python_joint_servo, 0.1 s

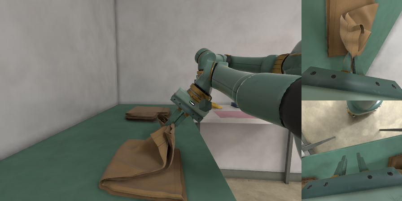R joints 122 60 -101 122 -115 108 -154, 447 -257 144, 0 0 -100, -1 100 0, 30. L joints 88 19 -76 104 73 -106 20, 602 14 109, 62 -11 -77, 78 0 63, 7. Torso joints 205. Base. Camera 593 547 259, 13 -98 -12, -99 -13 -1
right.servo_j([2.130, 1.043, -1.757, 2.134, -2.004, 1.891, -2.680])
right.gripper.move(0.030)
left.servo_j([1.529, 0.327, -1.333, 1.814, 1.267, -1.847, 0.354])
left.gripper.move(0.007)
torso.move(0.205)
base.move(0.000, 0.000, 0.000)

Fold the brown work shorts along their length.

right.servo_j([2.130, 1.043, -1.757, 2.135, -2.004, 1.891, -2.679])
left.servo_j([1.491, 0.335, -1.380, 1.880, 1.136, -1.862, 0.423])
left.gripper.move(0.005)
